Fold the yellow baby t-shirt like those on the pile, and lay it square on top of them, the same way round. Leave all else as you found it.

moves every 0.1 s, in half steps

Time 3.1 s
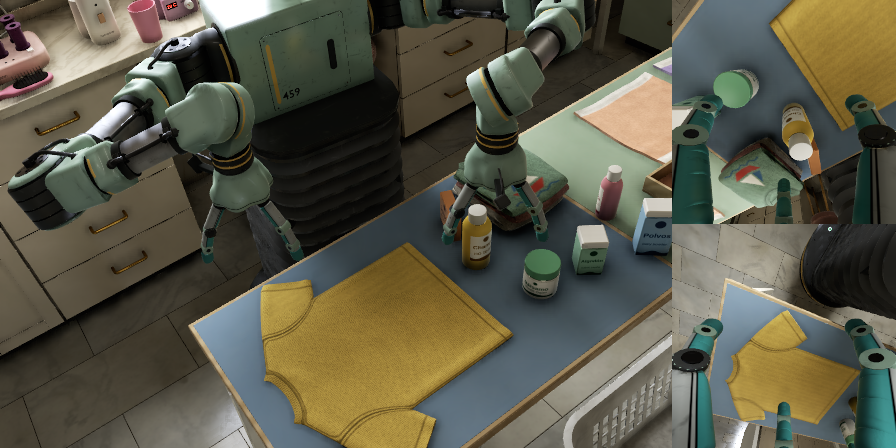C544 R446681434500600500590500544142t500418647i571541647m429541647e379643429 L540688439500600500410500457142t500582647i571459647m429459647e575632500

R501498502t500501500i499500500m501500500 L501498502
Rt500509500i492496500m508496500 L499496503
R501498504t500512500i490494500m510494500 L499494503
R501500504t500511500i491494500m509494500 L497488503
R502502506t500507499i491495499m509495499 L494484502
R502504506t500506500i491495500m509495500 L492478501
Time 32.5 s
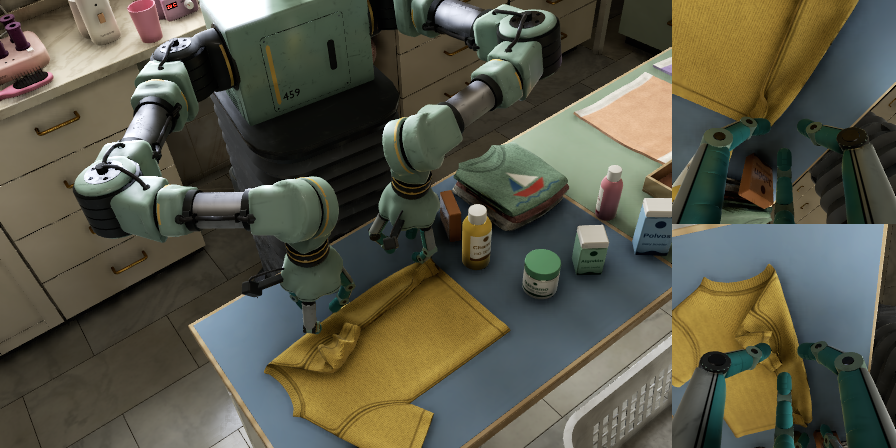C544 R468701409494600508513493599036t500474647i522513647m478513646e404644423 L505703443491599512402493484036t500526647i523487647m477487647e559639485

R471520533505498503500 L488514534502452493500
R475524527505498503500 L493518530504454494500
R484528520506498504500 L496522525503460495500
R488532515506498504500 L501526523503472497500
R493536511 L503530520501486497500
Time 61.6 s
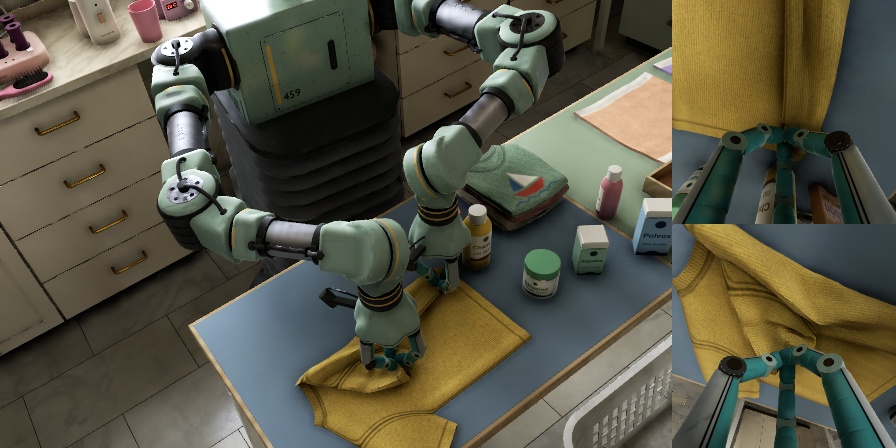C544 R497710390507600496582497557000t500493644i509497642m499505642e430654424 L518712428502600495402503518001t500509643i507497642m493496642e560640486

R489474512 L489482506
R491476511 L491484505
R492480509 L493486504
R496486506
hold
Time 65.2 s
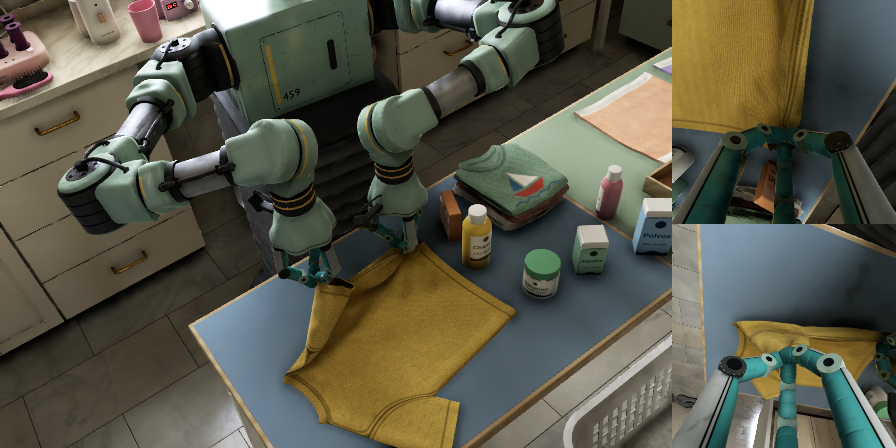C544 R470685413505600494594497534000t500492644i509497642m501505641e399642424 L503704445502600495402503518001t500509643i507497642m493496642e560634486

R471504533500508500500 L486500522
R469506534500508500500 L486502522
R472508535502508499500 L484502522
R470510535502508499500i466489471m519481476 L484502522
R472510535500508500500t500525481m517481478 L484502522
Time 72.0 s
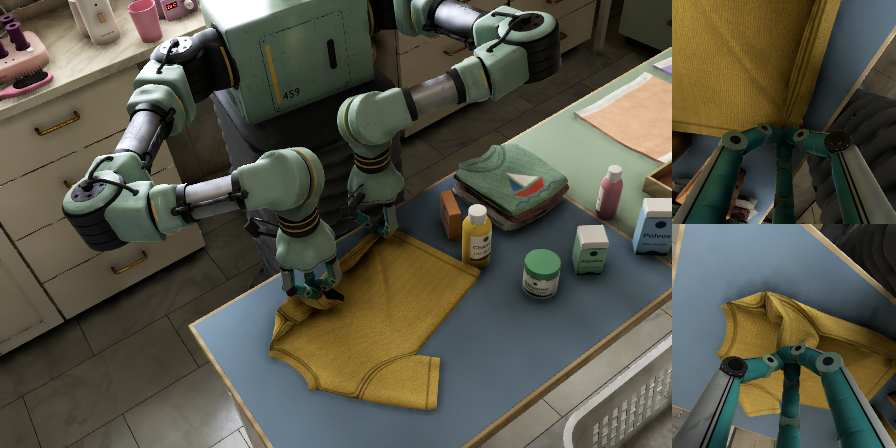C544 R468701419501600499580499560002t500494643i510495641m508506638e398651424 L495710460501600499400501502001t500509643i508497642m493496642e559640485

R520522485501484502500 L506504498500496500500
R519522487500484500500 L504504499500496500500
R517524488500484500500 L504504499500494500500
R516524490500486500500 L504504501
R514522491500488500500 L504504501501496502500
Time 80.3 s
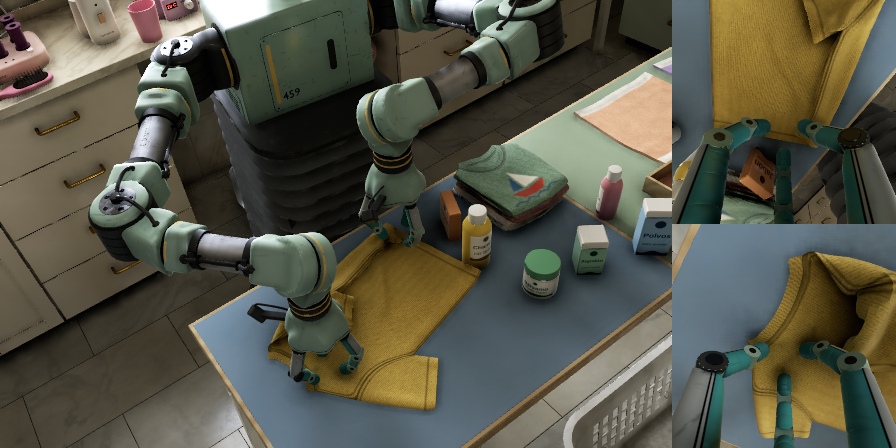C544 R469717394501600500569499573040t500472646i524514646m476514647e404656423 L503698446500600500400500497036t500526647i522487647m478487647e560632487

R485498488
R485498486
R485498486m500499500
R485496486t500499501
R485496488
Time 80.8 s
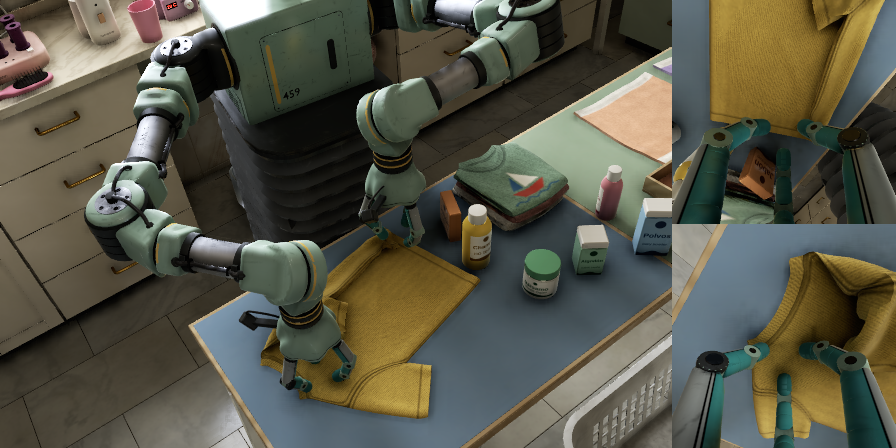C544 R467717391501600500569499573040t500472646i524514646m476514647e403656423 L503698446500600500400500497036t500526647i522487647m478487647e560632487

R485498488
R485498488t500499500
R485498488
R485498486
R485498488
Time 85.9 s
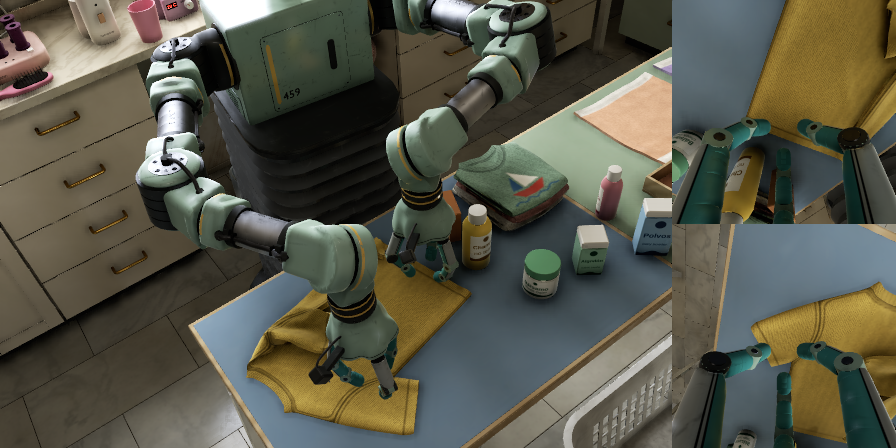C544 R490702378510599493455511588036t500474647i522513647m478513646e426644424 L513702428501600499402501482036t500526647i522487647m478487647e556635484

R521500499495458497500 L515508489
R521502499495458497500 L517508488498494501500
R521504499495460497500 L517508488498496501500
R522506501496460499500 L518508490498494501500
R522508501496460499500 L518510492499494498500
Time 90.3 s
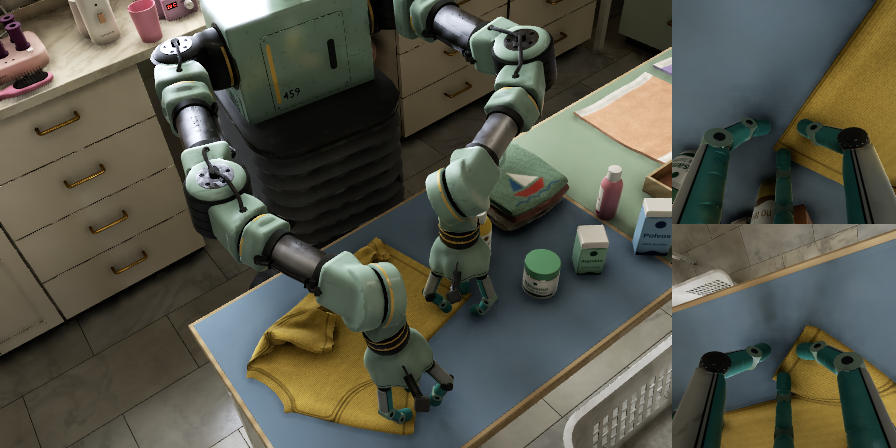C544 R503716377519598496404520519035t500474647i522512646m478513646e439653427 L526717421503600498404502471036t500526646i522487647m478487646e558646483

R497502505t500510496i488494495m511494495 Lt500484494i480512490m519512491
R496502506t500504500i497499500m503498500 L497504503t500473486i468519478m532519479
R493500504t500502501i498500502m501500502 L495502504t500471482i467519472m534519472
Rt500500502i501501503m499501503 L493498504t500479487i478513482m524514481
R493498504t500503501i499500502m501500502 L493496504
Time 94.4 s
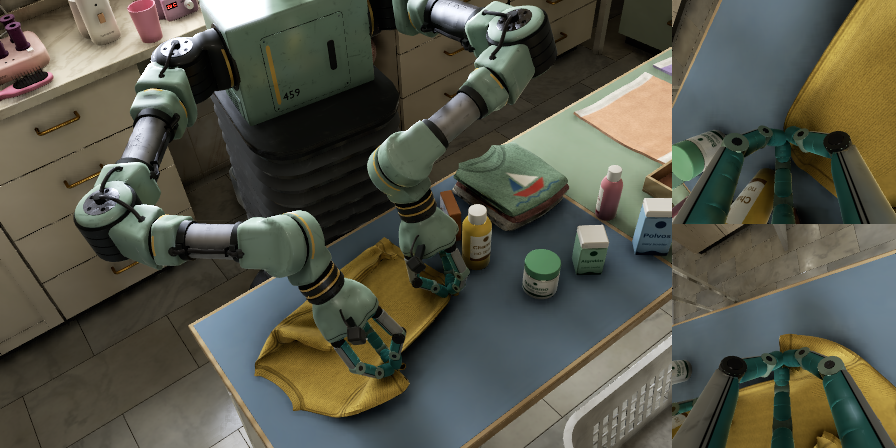C544 R494702384550582471416554507000t500492644i507502644m492502643e398656424 L520711423528592473407519468000t500510644i504497641m494495642e556636483

R479478524485498482500 L492490515487500485500
R477480527485498482500 L491492516487500485500
R475480527485498480500 L489492516487500485500
R473484528483500480500 L489492516487500485500
R473486528484500482500 L491492516487500485500
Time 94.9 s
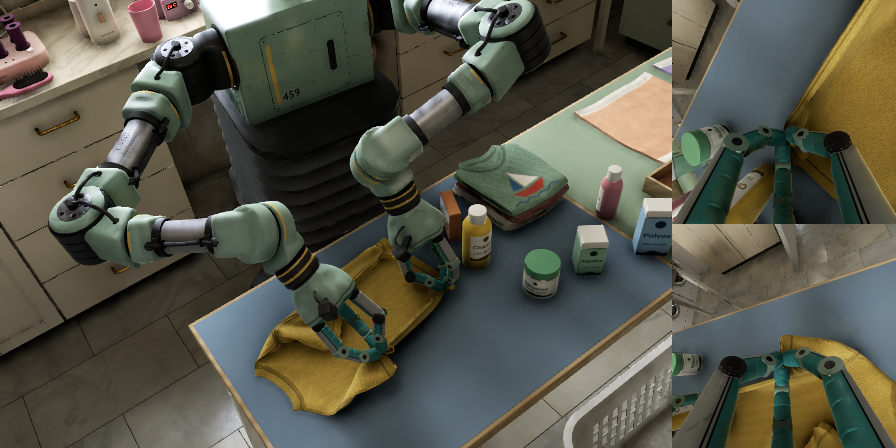C544 R490698388560571463424565500000t500492644i507502644m492502643e386660427 L519709426537586465409525466000t500510644i504497641m494495642e552633482

R473488528485500482500 L491494516487500485500
R476490529485498482500t500526480 L491496516487500485500
R476494529485498482500m534484468 L491496516485500486500
R475498527484498482500 L491496516485500486500
R475500527484500482500t500525481 L491498516485500486500
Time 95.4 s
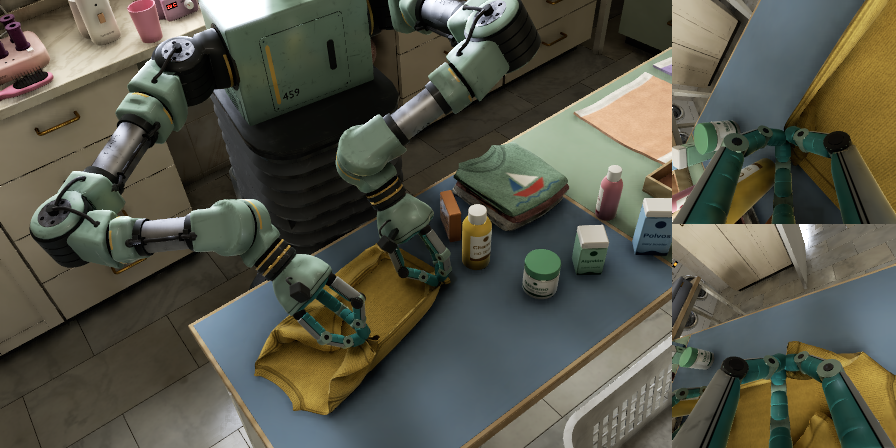C544 R485696393568559457432573492000t500496642i498505641m492497642e375666431 L517708428545578457412531464000t500510644i504497641m494495642e547631480

R475502527484500482500t500522483i476480472m533488470 L491500516487500485500
R476502529484500482500i483480476m534490471 L491500516487500485500
R476504529485498480500t500494506i513497509m503511505 L492500515487500485500
R479506532485498480500t500490509i519497514m501517509e461564542 L492500515487500485500e453488486
R479506530485498480500t500492507i517496512m503515507e468596555 L492502515487500485500e449486486
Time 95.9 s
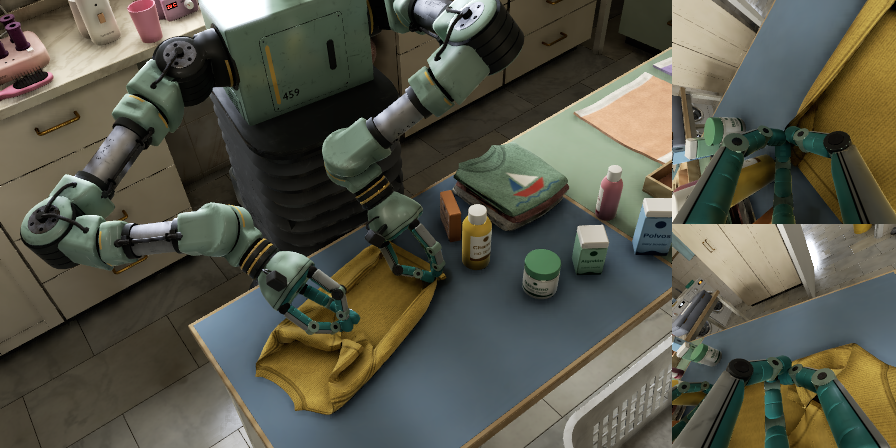C544 R480697398575544451443580484003t500500642i489506638m490489644e366673438 L515709431552569450415536461000t500510644i504497641m494495642e540629478

R480506530484498482500t500498502i510493505m511510500e480626568 L492504515487500485500e447488486
R484504520487498487500t500500501i509495504m511508498e490608558 L494502513490500489500
R489504512491500492500t500499502i511496505m509509500
Rt500500501i510495504m510508499
Ri510496504 L503498503
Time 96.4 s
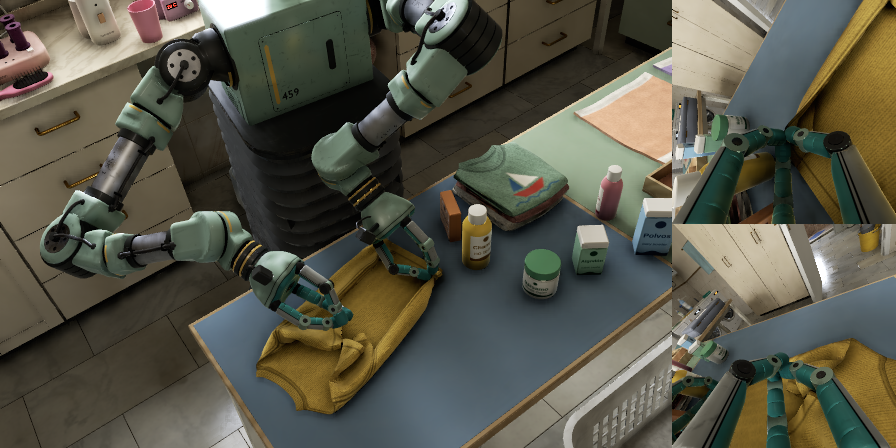C544 R477698402579534449450583477001t500498646i492506642m488493647e363691448 L514709432557562446418539459000t500510644i504497641m494495642e532627476

Rt500498501
hold
Rt500498500
hold
Ri509496503m510507498
Ri508496503m511506498
Rt500499500m511506497
Rm512506497
hold
Rm511506498
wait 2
Rt500498501i507497503
Ri506499503m510504498
R501496502501500502500t500493502i510502504m506506499
R501496502504500505500t500481502i520508505m496512500
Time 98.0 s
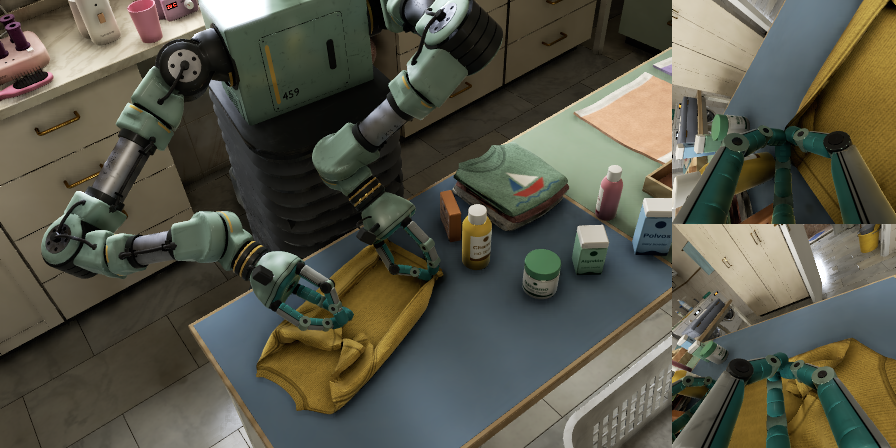C544 R477698402579534449450583477002t500496644i494507642m488492647e363691448 L514709432557562446418540459000t500510644i504497641m495495642e533627476

R501496502507502508500t500476502i529513505m486518500
R501496504509502514500t500474502i527509503m485518500
R501496504512502517500t500486500m488512500
R502496506515504520500t500494500i508501500m495507500
R503496503518504523500t500499500i503499500
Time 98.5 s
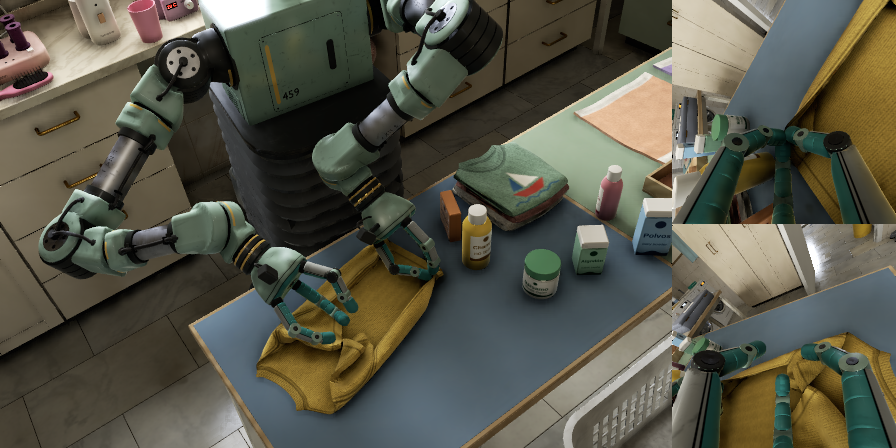C544 R477698402574545451441579484044t500468647i524517646m474513647e365687444 L514709432557562446418540459000t500510644i505497641m495495642e532627476

R503498503522504527500t500501500
R503496501522504528500
R503496503522504528500t500502500
R503496503522504528500i500499500m501500500
R503496503522504528500
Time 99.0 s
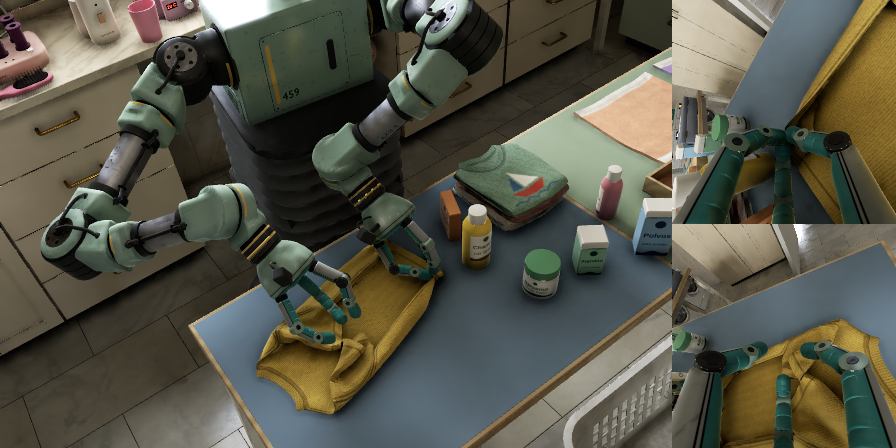C544 R477699402562565457427568497043t500470647i525515646m474514647e372679436 L514709432557562446418540459000t500510644i505497641m495495642e532627476

R503496501522504528500
R503496503522506528500t500501500
R503498503522506528500
R503496503522506528500
R503498501522504528500
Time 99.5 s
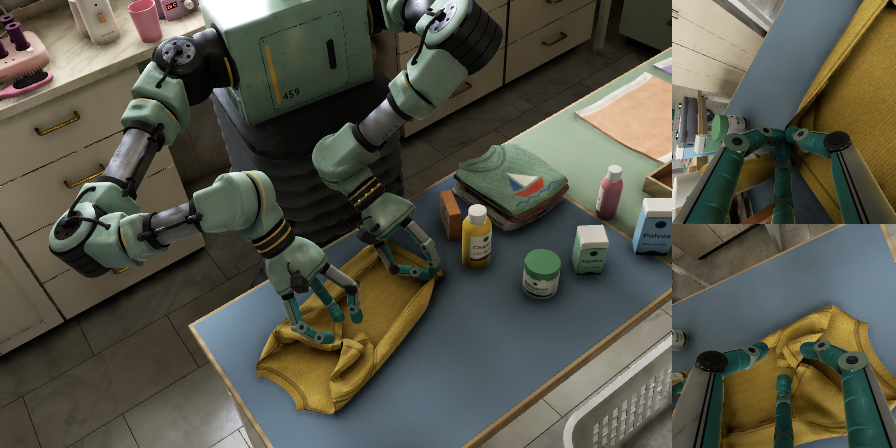C544 R477699402547582467415552509042t500471647i525515646m475514647e382671430 L514709432557562446418540459000t500510644i505497641m495495642e532627476

R503496503522504528500
R503498501520504529500
R503498503520504529500
R503498503522504528500
R503498503522504527500
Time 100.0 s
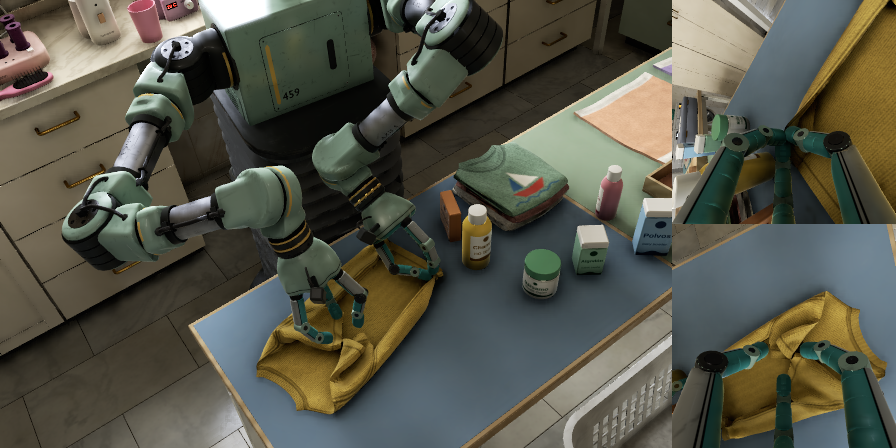C544 R477700402528594479407532518042t500471647i525515646m475514647e392662425 L514709432557562446418540459000t500510644i505497641m495495642e532627476

R505496503522504527500
R504498501520506527500
R503498501520506527500
R503498501520504527500
R503498503518504523500
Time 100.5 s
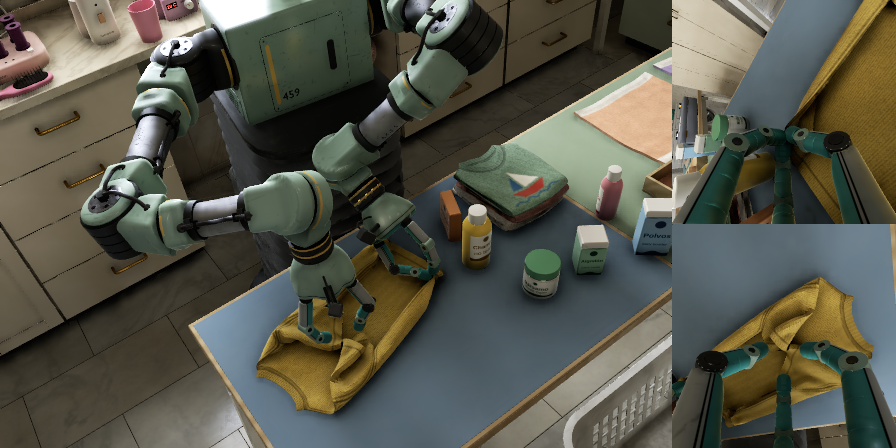C544 R477701403510599493404511524042t500471647i525515646m475514647e403655423 L514709432557562446418540459000t500510644i505497641m495495642e532627476

R503498501515504520500
R503498501511502515500
R503498501508502512500
hold
hold
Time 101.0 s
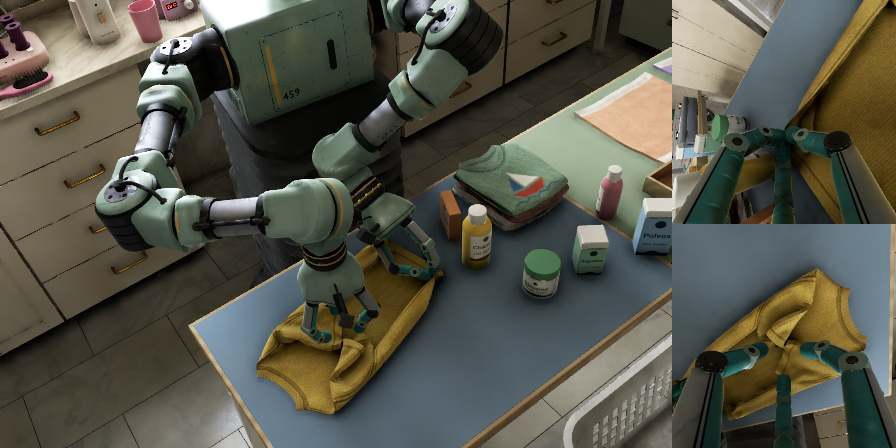C544 R477701403500600500404500526042t500471647i525515646m475514647e410651422 L514709432557562446418539459000t500510644i505497641m495495642e532627476

R501496504501500502500
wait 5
R501498502
R503498501
hold
hold
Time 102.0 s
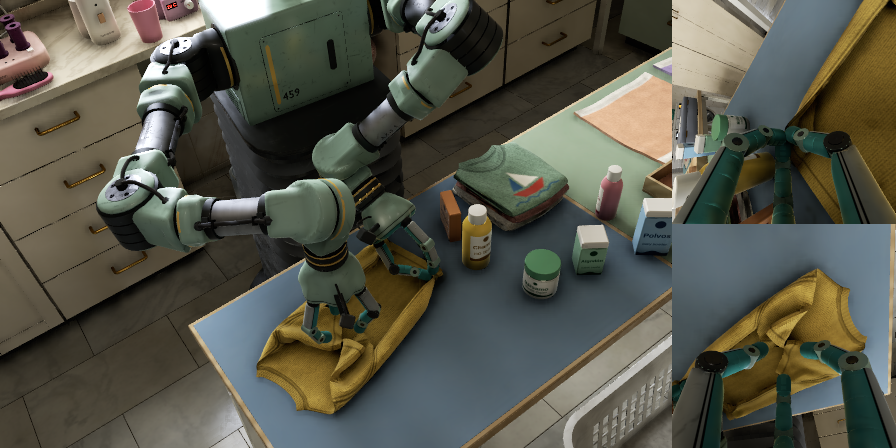C544 R477701402500600500403500526042t500471647i525515646m475514647e410650422 L514709432557562446418540459000t500510644i505497641m495495642e532627476

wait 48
R503500501
R506504500
R512510498
R516514497
R518518496
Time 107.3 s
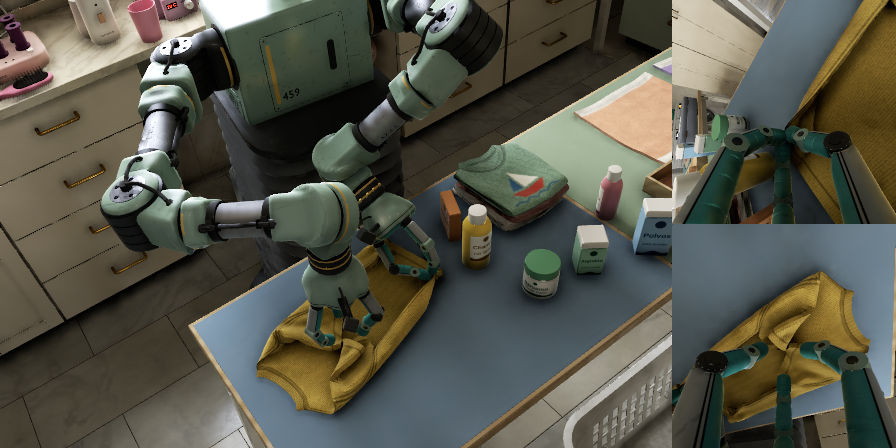C544 R479702402500600500404500526042t500471647i525515646m475514647e412651422 L514709432557562446418540459000t500510644i505497641m495495642e532627476

R516522497
R513524496
R511524496
R509524497 L499496503
R506524500
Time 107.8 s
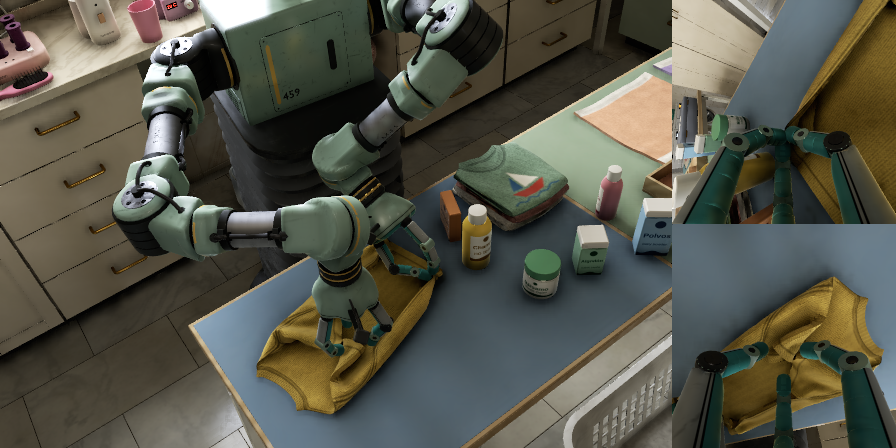C544 R481707400500600500403500526042t500471647i525515646m475514647e415654423 L514709432557562446418540459000t500510644i505497641m495495642e532627476

R504526501
R503526501
R503524501
R501524502
R501520502
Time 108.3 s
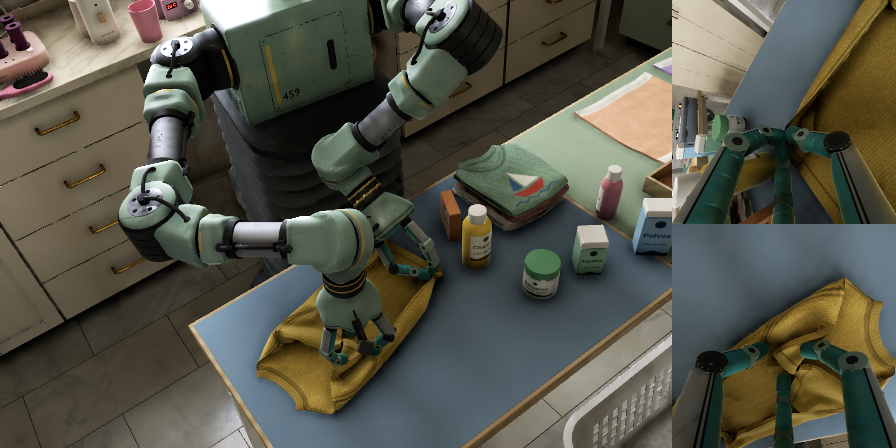C544 R482713400500600500403500526042t500471647i525515646m475514647e415658423 L514709432557562446418540459000t500510644i505497641m495495642e532627476

R501516502
hold
hold
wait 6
Rt500502500i499499500m502499500 Lt500473480
R501498502t500508497i491494496m510494496
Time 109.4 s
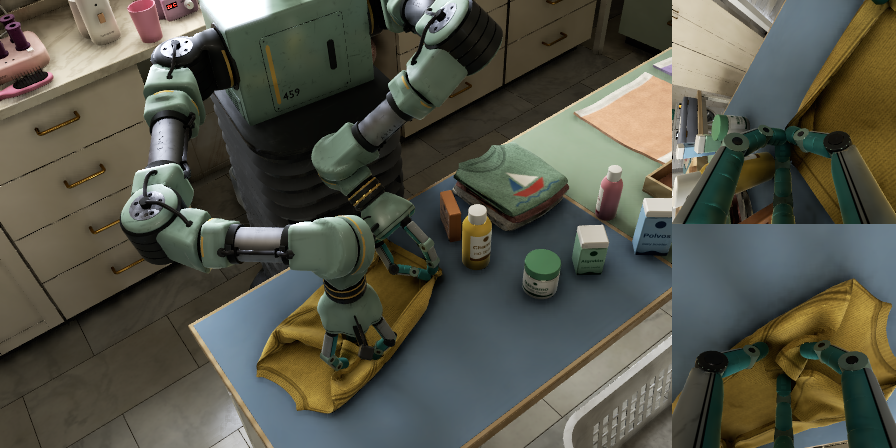C544 R482715400500600500403500526041t500472647i525515646m475514647e415659423 L514709432557562446418540459000t500510644i505498641m495495642e532627476

Rt500514495i483490493m518490492
Rt500515494i481489491m519489491
Rt500511496i487492494m513493494
Rt500506499i494496499m506497499
Rt500502501i497499501m503499501
Rt500503500i496499500m504499500
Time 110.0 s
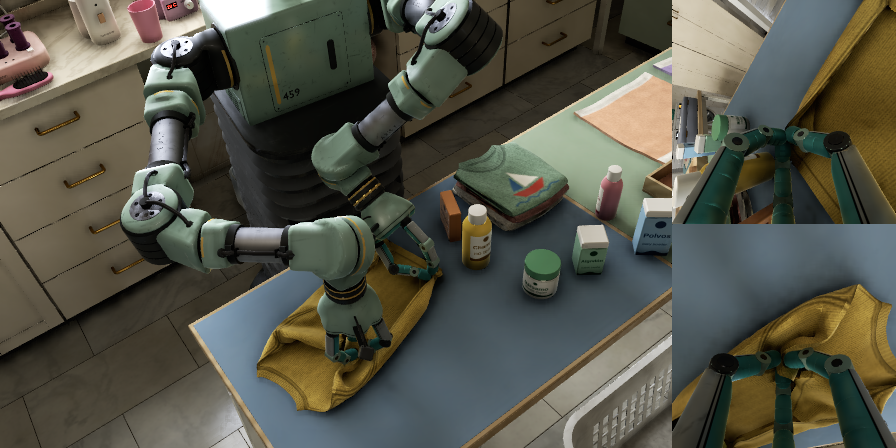C544 R482716400500600500404500526004t500488642i509504641m492503641e415659423 L514709432557562446418540459000t500510644i505498641m495495642e532627476

Rt500504500i495498499m505498499
R503498501i496498499m504499499
hold
Rt500508497i491495495m510495495
Rt500507497i492495496m509496496
Ri491495495m509495495
R501496502t500510495i488493493m512493493
Rt500511494i487493492m513493492
hold
R501498502
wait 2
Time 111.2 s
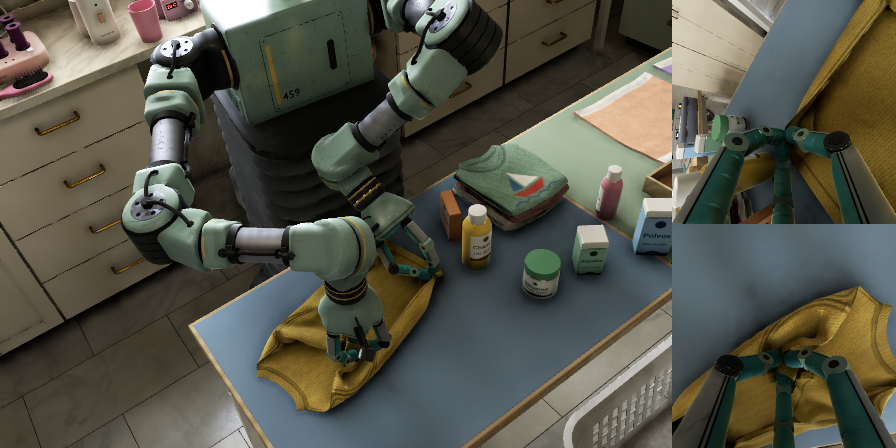C544 R482716399500600500404500526003t500489644i508504643m493504643e416659423 L514709432557562446418540459000t500510644i505498641m495495642e532627476

R501498502
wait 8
R501494502
R501490502499500498500 L501498504
R501484502497500497500 L501500504497500499500
R499480504 L499500504
R497476505496500495500 L497500505497500497500
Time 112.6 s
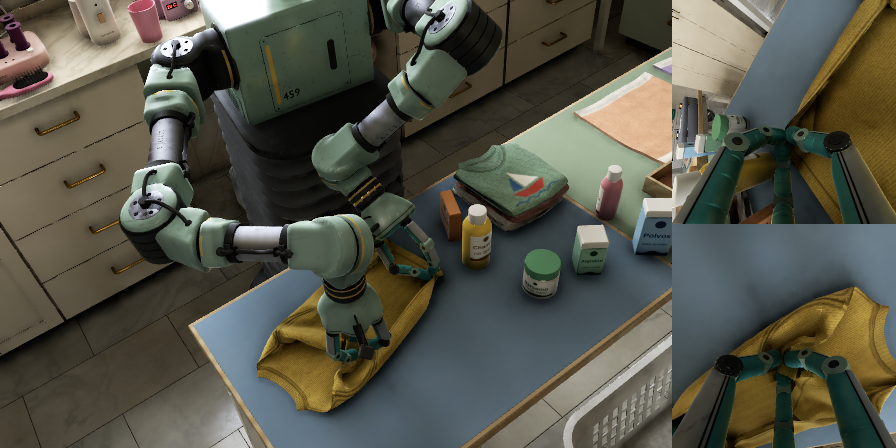C544 R482714399501600499403501526003t500489644i508504643m493504643e415659423 L514709432557561445418540458000t500510644i505498641m495495642e532627475

R496474506496500495500 L498500507497500497500
R494472506494500496500 L498500507497500497500
R492474509494500496500 L500500506495500497500
R492476509494500496500 L500500506495500497500
R491480509494500496500 L500500506496500495500
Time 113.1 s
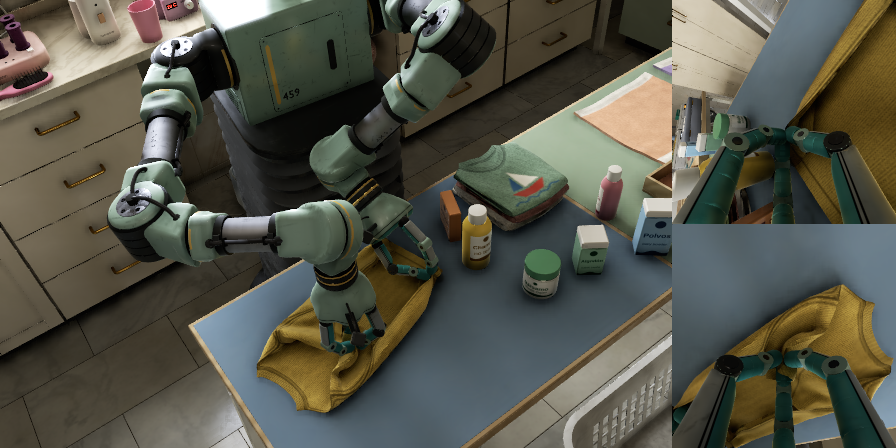C544 R481710400504600496404505526003t500489644i508504643m493504643e411657423 L514710433559558444419540457000t500510644i505498642m495495642e530627475

R491482509494500496500 L498500507496500495500
R487482511494500496500 L497500505
R484484514496500493500 L497500505495500497500
R480486517496500493500 L498500507
R479488518496500495500e472514503 L498502507497500497500
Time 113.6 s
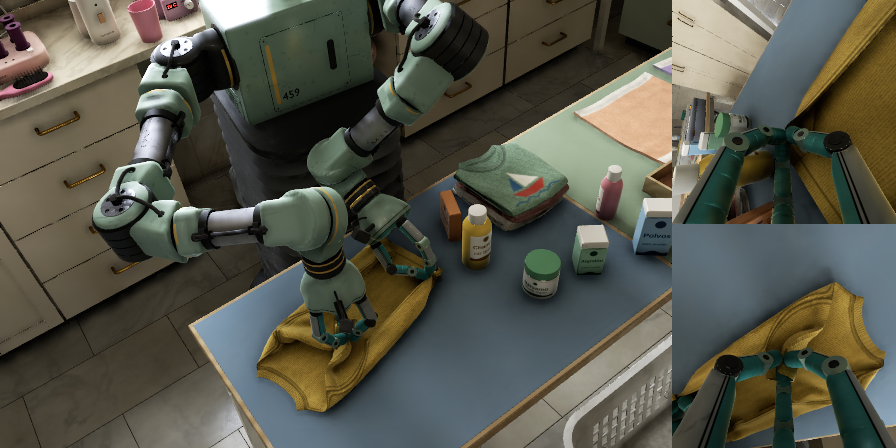C544 R478707402508599492404510526003t500489644i508504643m493504643e405657423 L513710434560555442420541456000t500510644i505498641m495495642e527628474

R479490518494500496500e470512504 L498500507497500497500
R480494517494500496500 L498500507496500495500
R480498517494500496500 L500500506
R483500518494500496500 L500500506494500496500
R482502516494500496500 L500500506
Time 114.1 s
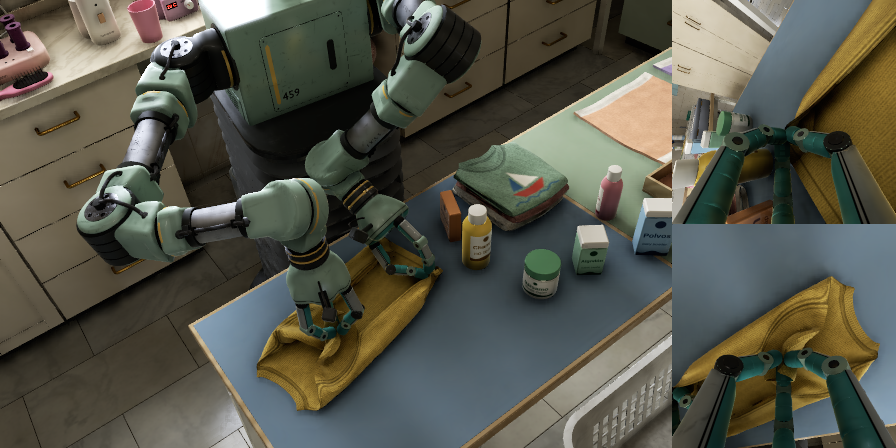C544 R474706405512599488404514525003t500489644i508504643m493504643e399659424 L513711434562553441421542455000t500510644i505498641m495495642e524628474

R485504518496500495500 L497500505495500497500
R484504516496500495500 L497500505
R488504515
R491502509 L499500504499498498500
R496500506
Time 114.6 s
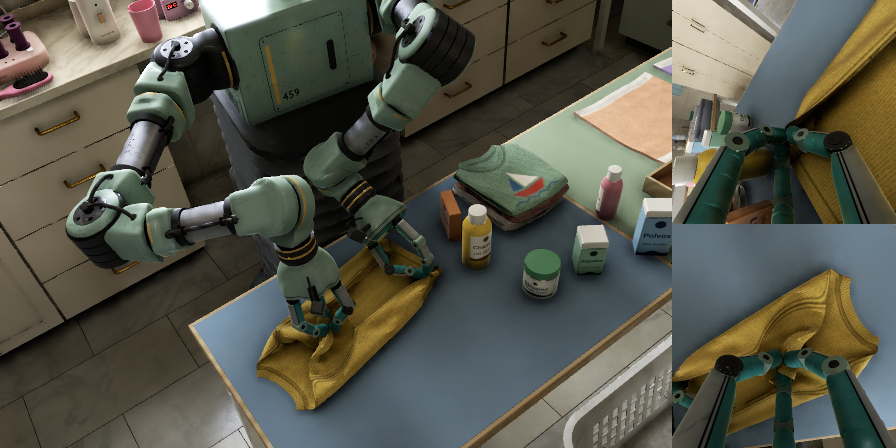C544 R471707407515598486405518525003t500489644i508504643m493504643e394661425 L512711435562551440422542454000t500510644i505499641m496495642e522629473

L501498504
R501498504
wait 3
R499498504501500502500
R497498505503500503500 L501498504
R494500506506500506500 L499500504
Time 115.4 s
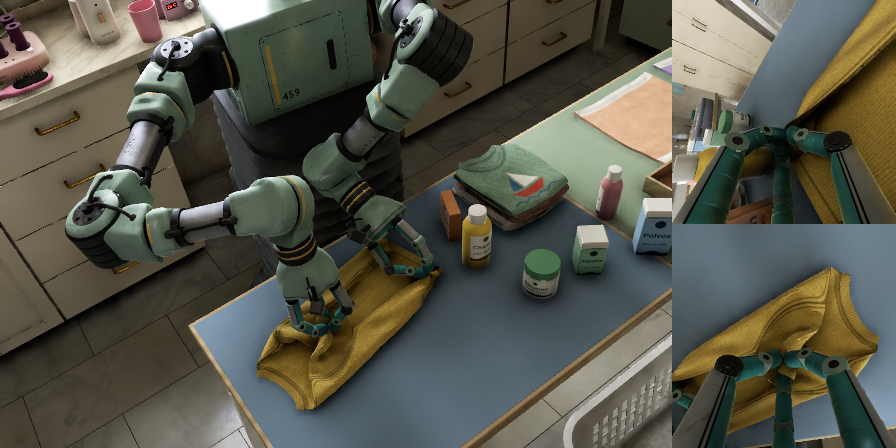C544 R471708407514598487405517525003t500489644i508504643m493504643e394661425 L512711435563550441422543454000t500510644i505499641m496495642e521629473

R492500509507500508500
R491502509509500509500 L499500504
R491502509510500511500 L499500504501500502500
R491502509510500511500
R492502509510500511500 L498500507
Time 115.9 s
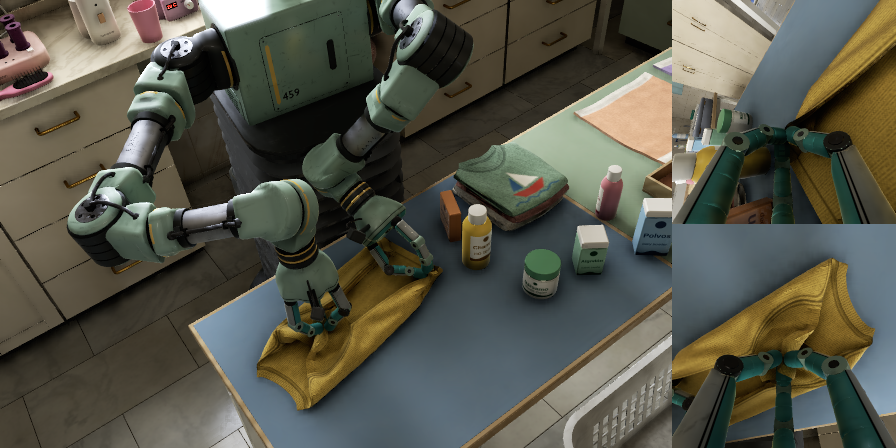C544 R469709409508599493404509526003t500489644i508504643m493504643e396659424 L512712435563551441422543454000t500510644i505499641m496495642e522629473

R492500509509500509500
R494500508507500508500
hold
hold
hold
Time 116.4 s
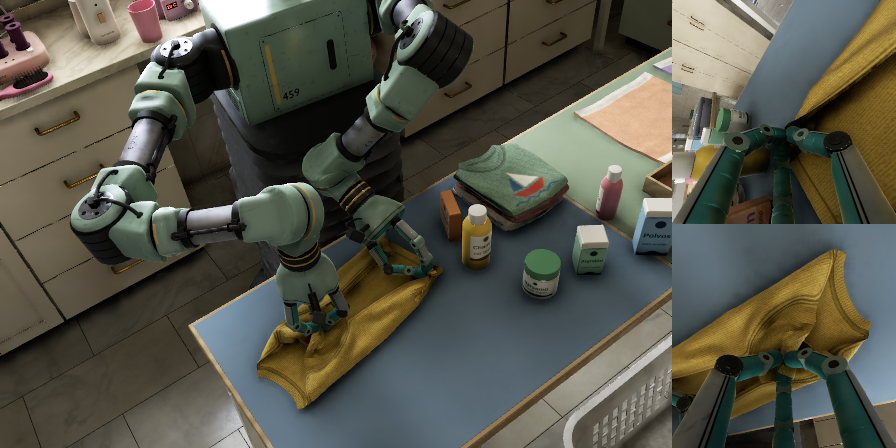C544 R467709410503600497404503526003t500489644i508504643m493504643e397658424 L512712436563551441422543454000t500510644i505499641m496495642e521629473

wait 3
Lt500474481
Rt500503497i495497496m505497496 Lt500482487i480510483m519514483
Rt500489501i509506502m490506502 Lt500499498i499499498m500503498
Rt500479503i519512504m480512504 Lt500512502i513490504m485494504
Rt500479503i521513504m478513504 Lt500514503i516488505m482492505
Rt500488501i514508502m486508502 Lt500513503m483492505
